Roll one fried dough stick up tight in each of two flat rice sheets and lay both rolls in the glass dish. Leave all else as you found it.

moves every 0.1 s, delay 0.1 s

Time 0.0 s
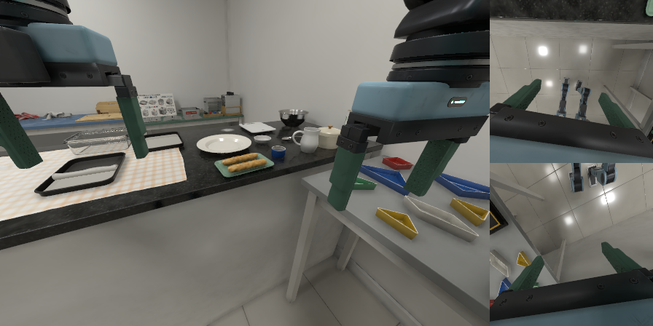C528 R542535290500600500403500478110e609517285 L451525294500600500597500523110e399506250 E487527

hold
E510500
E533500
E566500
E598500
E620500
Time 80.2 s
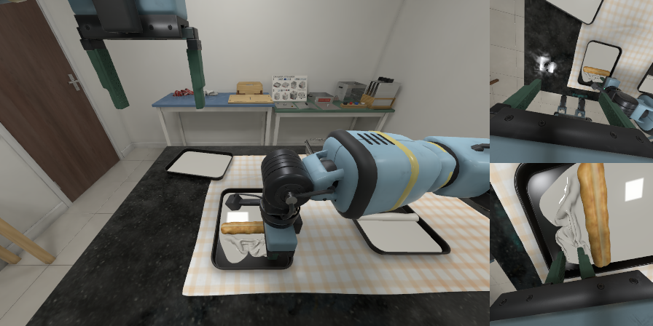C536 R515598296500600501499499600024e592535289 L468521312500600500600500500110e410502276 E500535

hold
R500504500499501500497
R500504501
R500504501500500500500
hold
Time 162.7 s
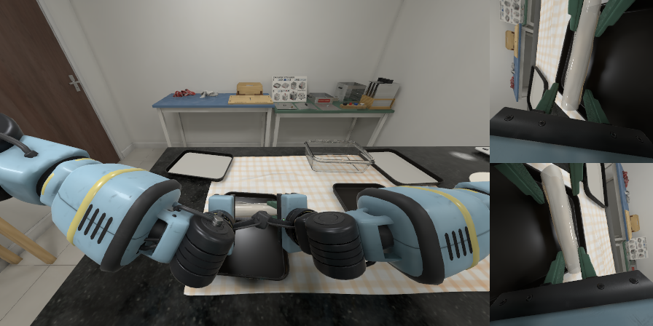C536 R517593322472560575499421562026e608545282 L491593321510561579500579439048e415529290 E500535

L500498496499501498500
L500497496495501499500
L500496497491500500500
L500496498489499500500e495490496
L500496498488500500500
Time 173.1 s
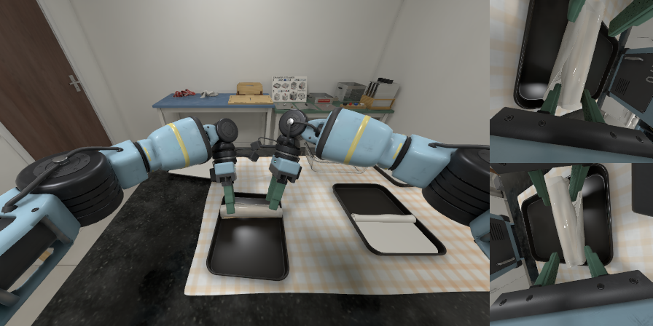C536 R518589323473587459499542591048e587543292 L491594320513578439501438421039e434547295 E500535

R501500498510500500503
R501500498509500500500
R501500498509500500497
R500502498509500500500
R501508497506500500500
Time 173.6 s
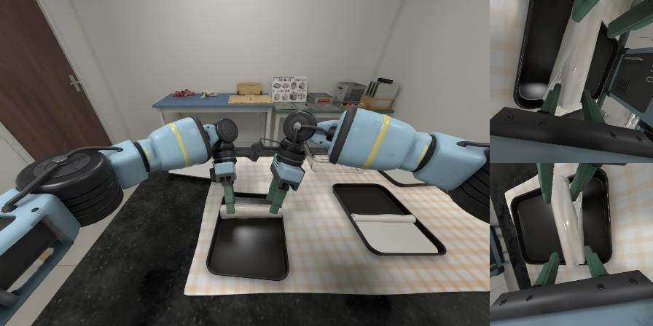C536 R518590322473593476499525597048e593540289 L491594320513578439501438421039e434547295 E500535

R502514496503500500497
R502511497
hold
hold
R499500500500500500497
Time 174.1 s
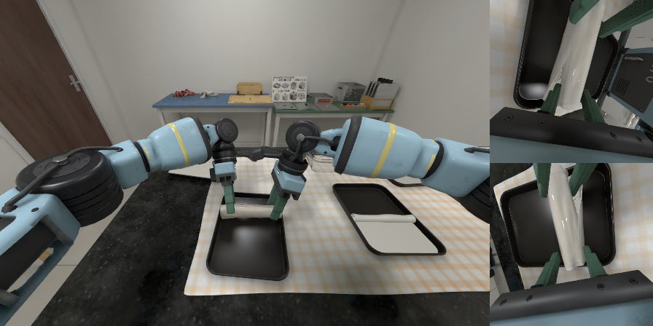C536 R518594320473594480499521598045e597542288 L491594320513578439501438421039e434547295 E500535

R500500500500500500496
hold
R500500500500500500497
hold
R500500500500500500497
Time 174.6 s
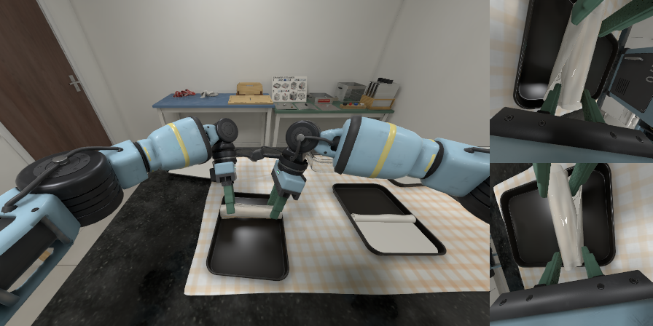C536 R518594321473594480499521598039e597542288 L491594320513578439501438421039e434547295 E500535

hold
hold
hold
hold
R499501499504500500500 L500500500504500500500
R498500498508500500500 L500500499508500500500
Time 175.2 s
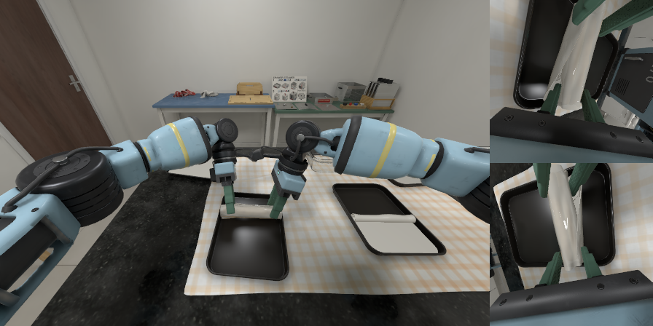C536 R518594320473594481499520598037e597542288 L491594320513579440501439421039e434547295 E500535

R498499498509500500500 L500499499509500500500
R499499498509500500500 L500499499509500500500e486489498
R499500498510500501497e509494495 L500499499510500500500
R500499497510500501496 L500499498511500499500
R500497498511500500500 L500499498511500499500
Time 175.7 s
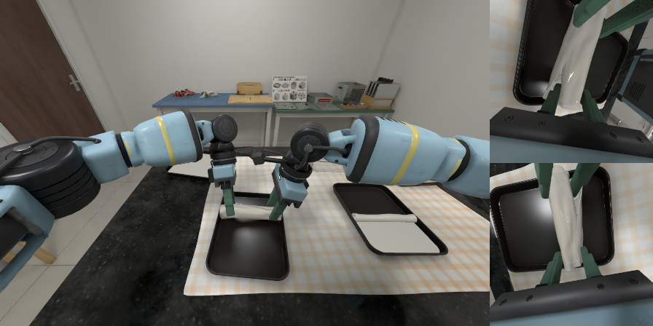C536 R518592319473596498499502600034e601538286 L490593319512588455501454411039e426541294 E500535

R500499498512500500497 L501499499512500500500
R500500499513500500500 L501501499512500500500
R500500499513500500497 L500501498513500500500e486487495
R500499499513500500500 L499500498514500500500
R500499499514500500497 L499499498514500500500
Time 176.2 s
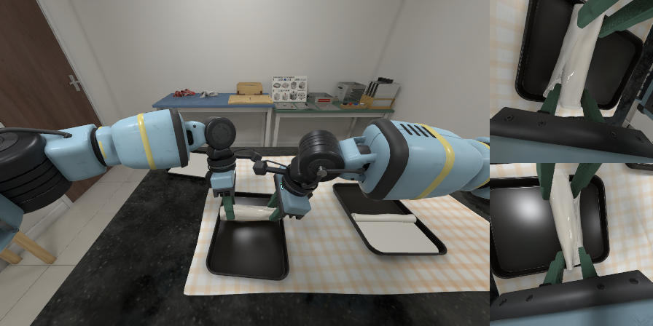C536 R518593318473594521499478598028e605536283 L491594319512597477502477403039e419537292 E500535

R500501498514500500500 L500500497514501500500
R500499498514500500497 L500498498514501500500
R500499498514500500500 L500499498514500500500
R500499498515500501497 L500499498514501500500
R501500498514500501500 L500499497513501500500
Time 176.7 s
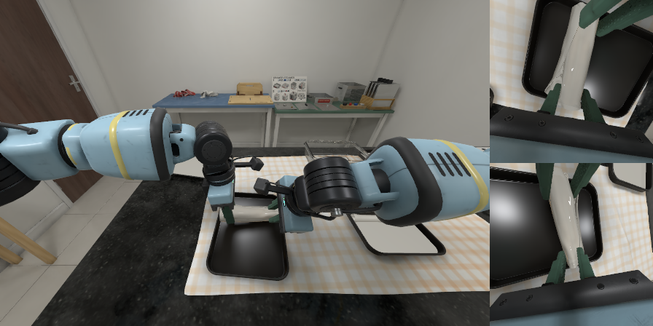C536 R518593317473585544499453589019e608536281 L491594318512599504502504400039e412532290 E500535

R501500499513500500497 L501499497513501500500e494489495
R501500499513500500500e500504501 L500500498513501500500
R500500498513500500500 L500500498512500500500
R500500500499500500500 L500500500499500500500
hold
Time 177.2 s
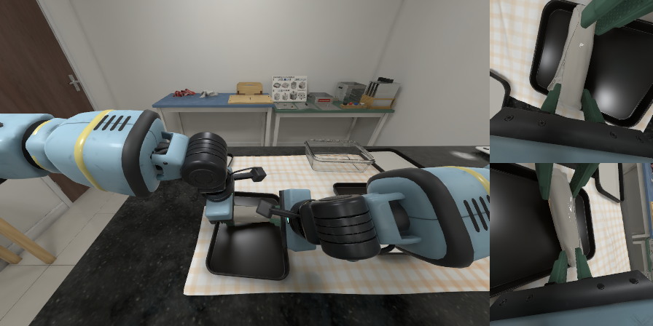C536 R518592316472573562499435576016e609537281 L491592317512596526502526403039e410526287 E500535

hold
R500501500500500500505
hold
R500500500
R500500501500500500497
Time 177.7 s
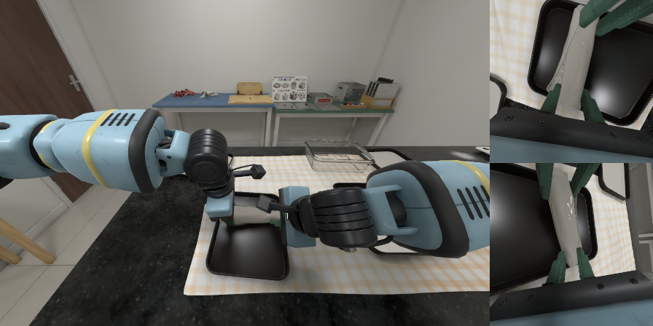C536 R518592316472576558499439579021e609537281 L491593317512597521502520402039e410527288 E500535

hold
R500500500
R500500500500500500532
hold
hold
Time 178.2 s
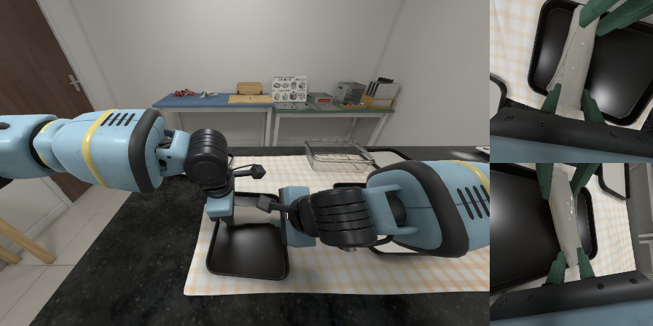C536 R518592316472576558499439579030e609537280 L491593317512597521502520402039e410527288 E500535

hold
hold
R500499500497500500500
R499498501494500500500
R498497501491500500500
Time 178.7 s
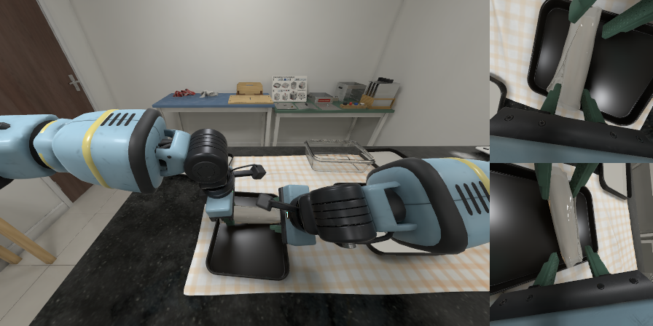C536 R518592316472578556499442581051e609536280 L491593317512597520502520402039e410527288 E500535

R498497501489500500500
R499498501487500500500
R499500501485500500500
R499500502484500500500
R500501502483500500500
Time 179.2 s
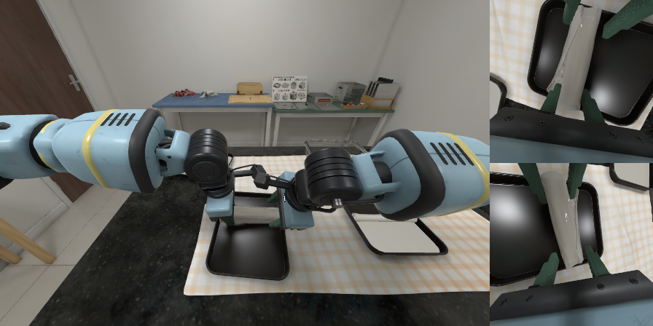C536 R518591317472589536499463593051e608534281 L491593317512597520502520402039e410527288 E500535

R500502502483500500500
R500502503484500500500
R500502503486500500500
R500501502488500500500
R500501502489500500500e492501505
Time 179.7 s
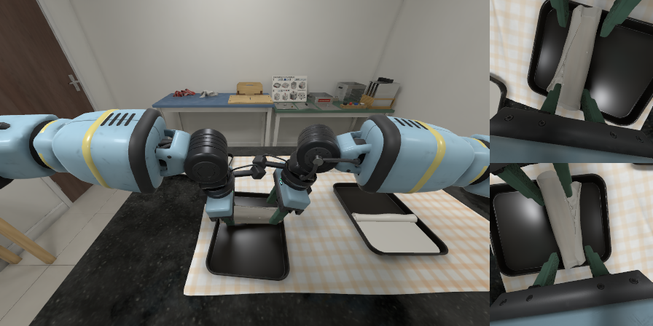C536 R518591318472596508499491600051e604536284 L491593317512597520502520402039e410527288 E500535

R500502501490500500500
R501502501494500500500
hold
R500500500
hold
R500500500500500500505
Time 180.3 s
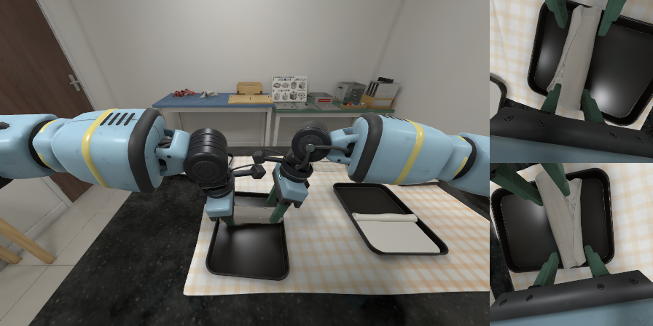C536 R518592319472596497499503600051e601537285 L491592317512597520502520402039e410527288 E500535

R500500501
R499501502499500499500
R499502503
R500504503
R501505501
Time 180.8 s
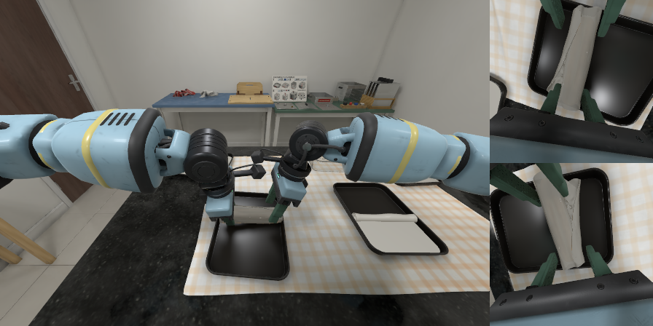C536 R517593320473596496499504600056e600537286 L491592317512597520502520402039e410527288 E500535

R501506500
R501506500
R500505500
R499504500
R499504499
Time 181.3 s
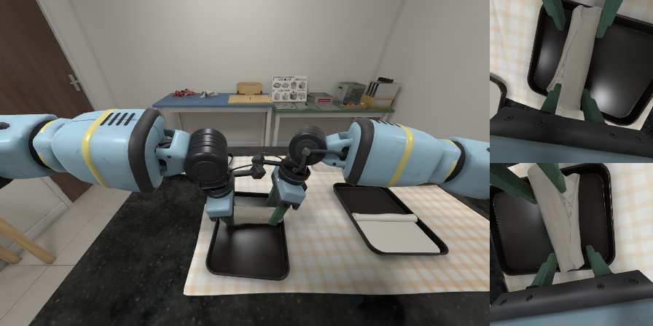C536 R518595320473596496499504600056e600539286 L491592317512597520502520402039e410527287 E500535

hold
hold
hold
R500500500500500500497
hold
R500500500500500500497
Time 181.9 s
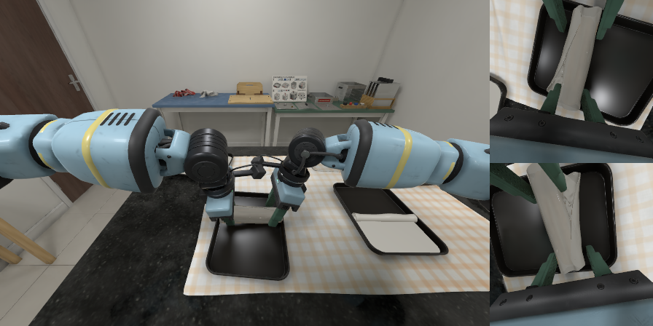C536 R517596320473596496499504600053e600539286 L491592317512597520502520402039e410527288 E500535

hold
R500500500500500500497
hold
R500500501500500500497
hold
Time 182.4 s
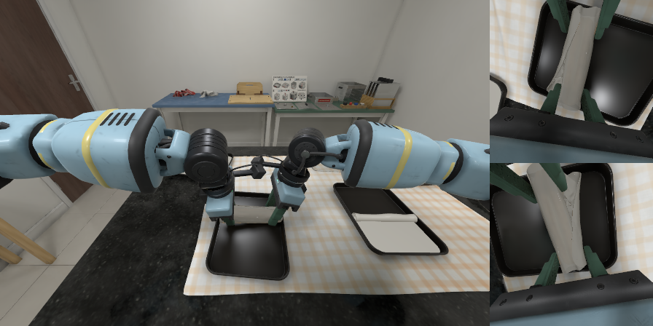C536 R517596319473596496499504600047e600539286 L491592317512597521502521402039e410527288 E500535

R500500500500500500497
hold
R500500500500500500497
hold
R500500501
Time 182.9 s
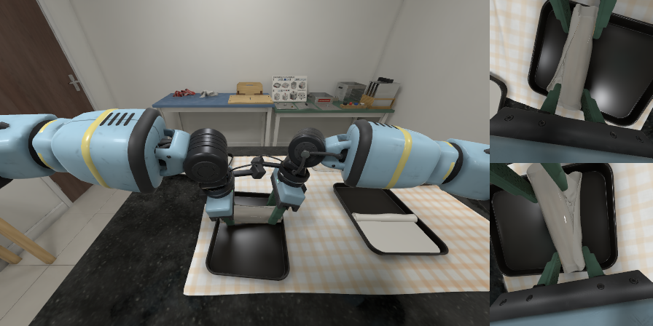C536 R517596319473596496499504600041e600539286 L491592317512597521502521402039e410527288 E500535

hold
hold
R500498499501500500500 L500498499502501500500
R500496498502501500500 L501496499504501500500
R500494498503501500500 L501494500506501500500
R500493498504500500500 L500494500506500500500
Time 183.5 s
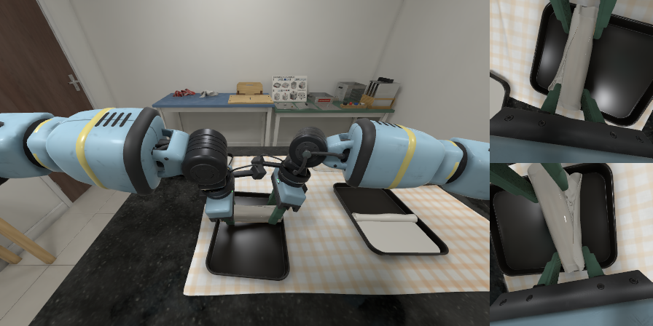C536 R518595319473596498499502600041e601539286 L491591317512596525502525403039e410526287 E500535

R500492498505500501500 L500494500507500500500
R500492498506500501500 L500493500508500500500
R500492498506500500500 L500493500509500500500
R499492498507500500497 L500494500510500500500
R499492499509500500496 L500494501511500500500
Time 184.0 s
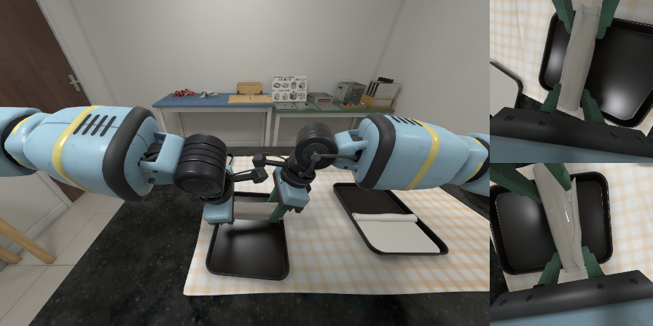C536 R518591318473596508499491600040e603536284 L491588317512591539501539408039e409523286 E500535

R500492499510500500508 L500494501511500500500e501491497
R500492498511500500500e507490494 L500495501512500500500
R500492499513500500500 L501495501512500500500
R500493500514500500500 L501495500512499500500
R500494500513500500500 L500496500511499500500
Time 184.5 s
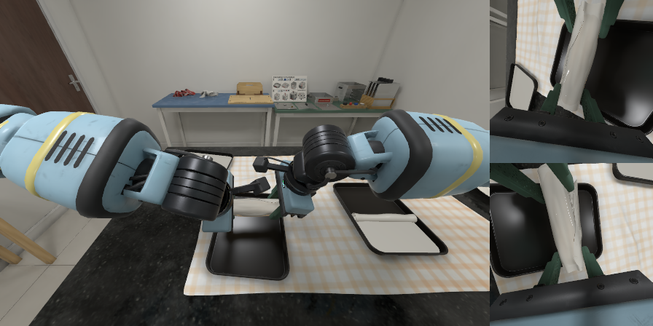C536 R518587318473592529500470595040e606531282 L491585317512581557501558418039e410519285 E500535

R500494500513499500500 L500495500510500499500
R500494500513499500500 L500495500510500500500
R500495500513500500500 L500496500510500500500
R500496500512500500500 L500497500509500500500
R500497501507500500500 L500499500505500500500
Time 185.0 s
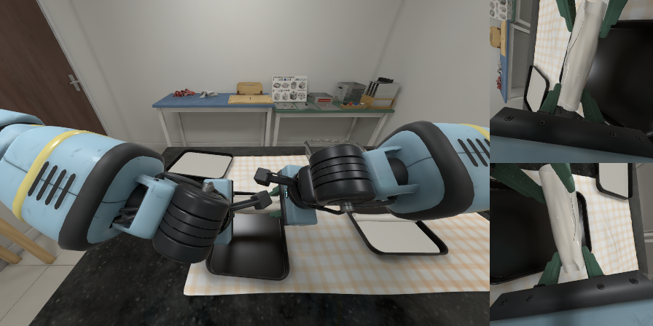C536 R518584318473582550499448585040e608530280 L491583317512568572501572431039e412519285 E500535

L500500500
hold
R500500500
hold
R500500500500500500515
R500499501500500500506
R500499501501500500508
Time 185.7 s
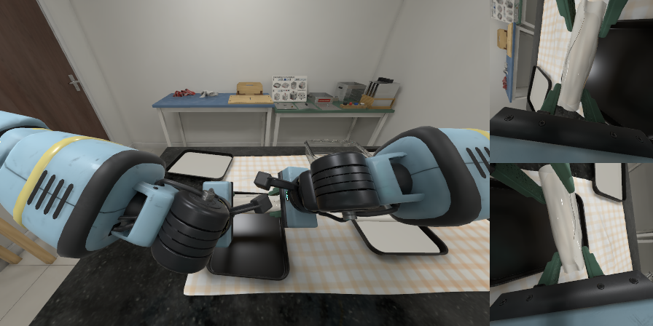C536 R518584318473580553499445583044e608530280 L491583317512566574501574433039e412519286 E500535

R500498502
R500498503500500500509e500496499
R500498504
R500499503500500500505 L500499500
R500499503
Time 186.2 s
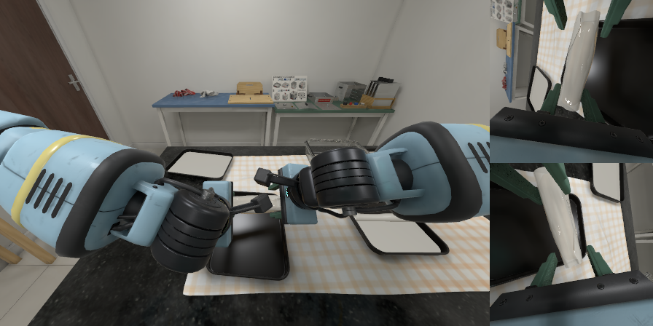C536 R518582319473580554499444583057e608529279 L491582317512567574501574433039e412519285 E500535

hold
hold
R499500500
hold
hold
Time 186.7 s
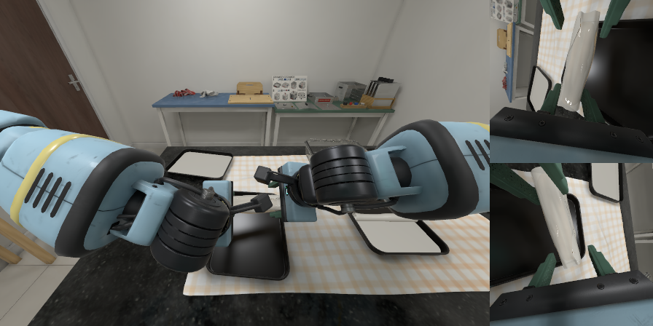C536 R517582320473580554499444583062e608529279 L491582317512567574501574433039e412518285 E500535

hold
R500499499496500500504
R500498498492500500500
R500497499490500500500
R501498499490500500500
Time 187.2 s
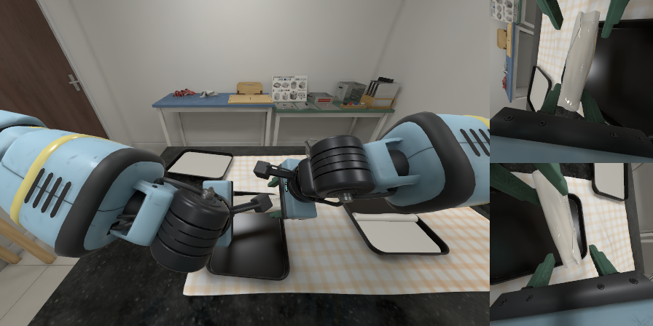C536 R517581320473584547499451587066e608528279 L491582317512567574501574433039e412518285 E500535

R501498499489500501500
R501498498488500501500
R501498498487500500500
R500499497486500500500
R500500498484500500500e492499505
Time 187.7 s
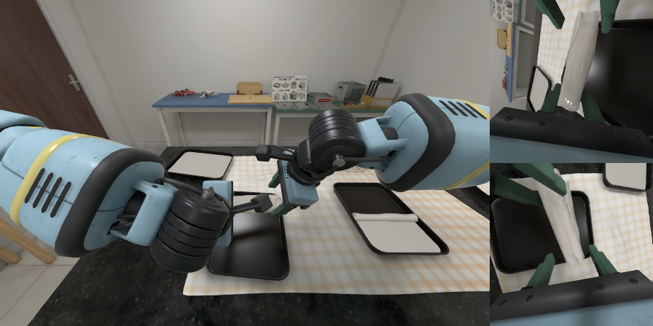C536 R518580319472592527500472596066e607528280 L491582317512567574501574433039e412518285 E500535

R501500500483500500500
R501500502483500500500
R500501504482500500500
R499499505482500500500
R500499506482500500500
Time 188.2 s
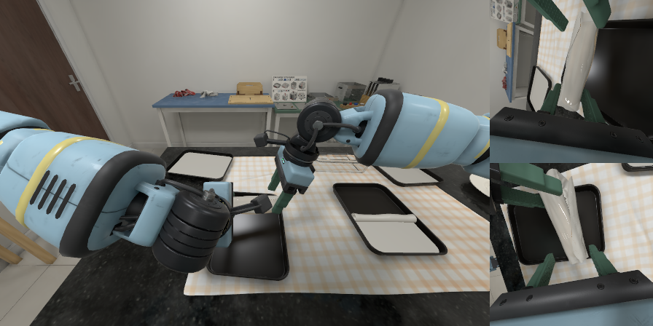C536 R518581320472596496500504600066e601531284 L491583317512567574501574433039e412519286 E500535

R500499505482500499500
R500499504482500499500
R500499503483500500500
R500500502483500500500
R500501502484500500500
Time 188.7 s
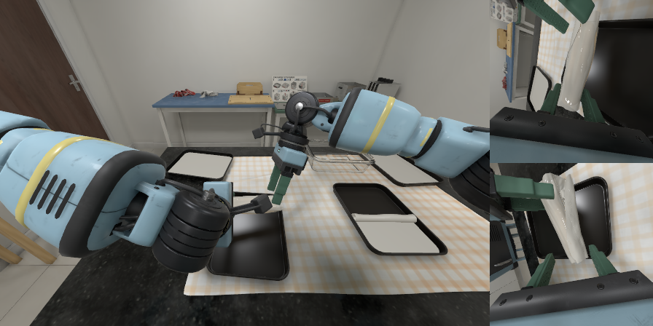C536 R518580322472589464500537593066e591536290 L491583317512567574501574433039e413519286 E500535

R500501502486500500500
R500502502487500500500
R500502501488500500500
R499502501489500500500
R499502501489500499500
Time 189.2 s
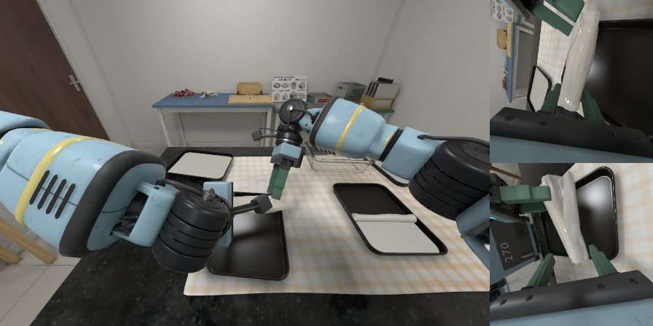C536 R518581323472577442499560580066e581541293 L491583317512567574501574433039e413519286 E500535

R500503502490500499500
R500502502492500500500
R500501501495500500500
hold
R500500500
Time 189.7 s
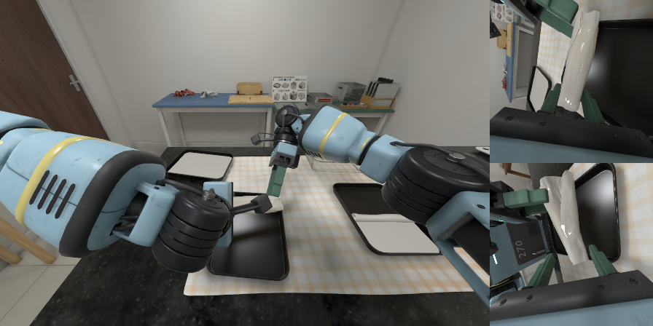C536 R518582324473568432500571571066e572545295 L491583317512567574501574433039e413519286 E500535

hold
hold
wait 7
L500499500497500500500
L499498500493500500500
L500498500490500499500
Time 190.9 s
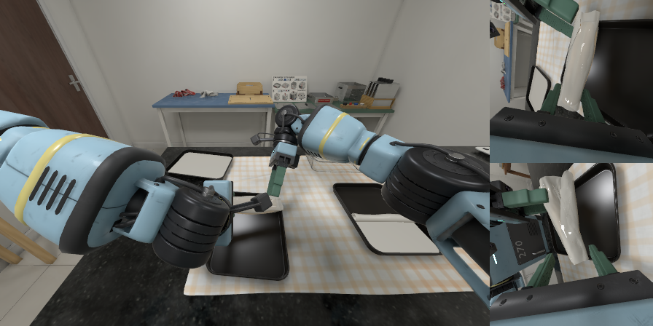C536 R518582324473568432500571571066e572545295 L491583317512569571501572430039e412519286 E500535

L500498501489500499500
L501498501489500500500
L501498501489500500500
L500498501488500500500e497497497
L499498502487500500500
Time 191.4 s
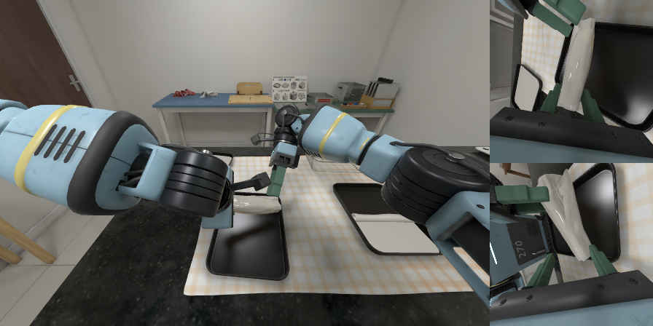C536 R518582324473568432500571571066e572545295 L491582318512582555501556417039e409518284 E500535

L499498501486500499500
R500499500 L500498501486500499500
L500499501486500500500
L501499501485500500500
L501498500485500500500
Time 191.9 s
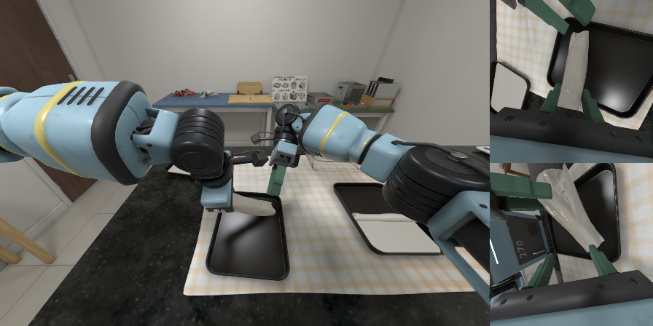C536 R518581323473568432500571571066e572545295 L491580318512594532502532405039e409519284 E500535

L500498500485500500500
L500498500486500500500e506504504
L500500500487500500500
L500500501488500500500
L500500501488500500500
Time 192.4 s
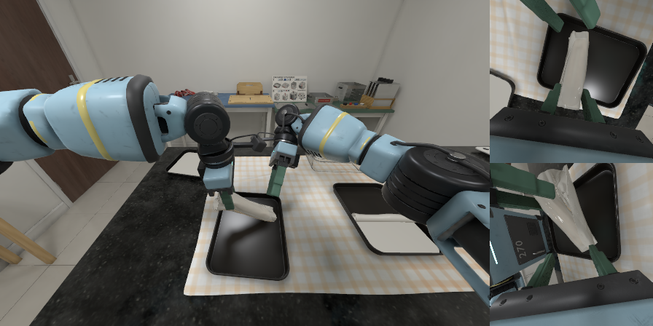C536 R518581324473568432500571571066e572545295 L491580318513599506502506400039e412523287 E500535

L500499501489500500500
L500499501490500500500
L500500500490500500500
L499500500491500500500
L499500500495500500500
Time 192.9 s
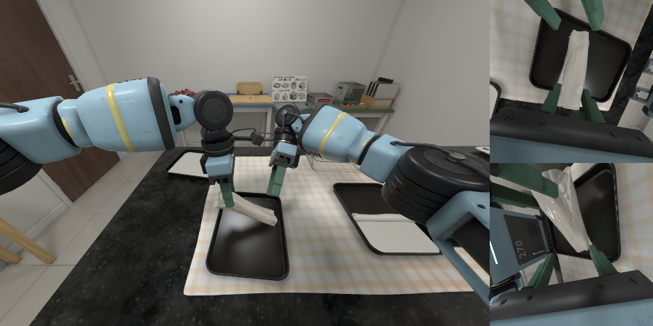C536 R518581324473568432500571571066e572545295 L491580319513598486502485401039e416527289 E500535

hold
hold
hold
hold
R497500501500499502497
R494500502501499504508
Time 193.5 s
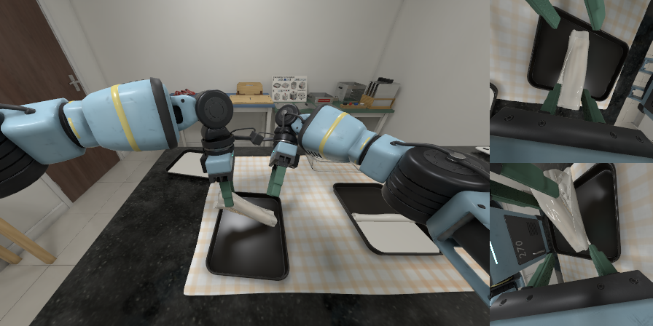C536 R518581324473568432500571571066e572545295 L491580319513598483502483402039e417528290 E500535

R492500503501499505497
R491500504502499506500
R489501505502499507500
R487502506502499508497
R486502506502499509500
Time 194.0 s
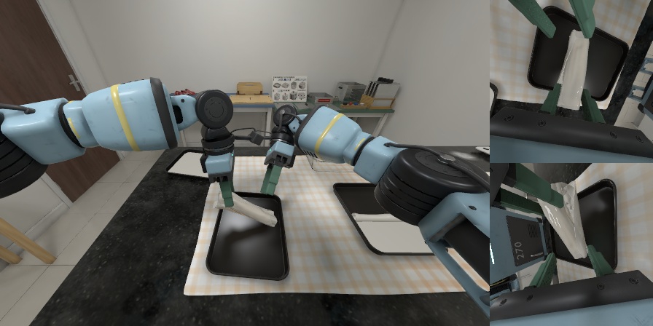C536 R513581325468567433491568572060e569546295 L491580319513598483502483401039e417528290 E500535

R486502505502499509497
R487501505502499508500
R487500504502498508497
R488500504502499507500
R489500504502499506497
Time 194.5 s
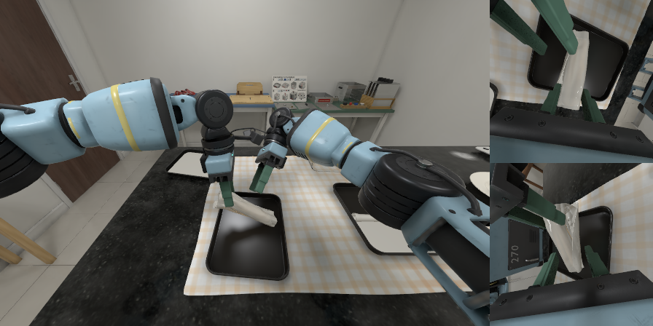C536 R506582328459563434479563574051e563549295 L491580319513598483502483401039e416528290 E500535

R491500504502499506500
R493501502501499505497
R496501501
R499500501500500501497
hold
